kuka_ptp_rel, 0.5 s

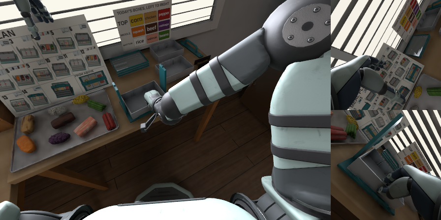R joints 137 -1 48 125 36 35 4, 468 36 42, 29 11 -95, 86 40 31, 2, tips 13 30 105, 21 44 106, 6 45 105, -8 36 47. L joints 157 29 43 70 71 -32 -50, 543 301 323, -1 0 -100, -100 -10 1, 81, tips 13 10 103, 18 -89 104, 3 -89 105, -11 -90 102. Torso joints 641. Base. Head -4 55. Camera 126 -3 502, 57 -4 -82, -7 -100 0

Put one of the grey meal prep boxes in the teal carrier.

R: GRIP(18.2)
R: SET_thumb({thumb_x -0.5, thumb_y -8.5, thumb_z -0.5})
R: SET_index({index_x 0.0, index_y 11.4, index_z -0.9})
R: SET_middle({middle_x 0.0, middle_y 6.7, middle_z 0.2})
R: SET_ring({ring_x 0.0, ring_y -1.0, ring_z 4.1})
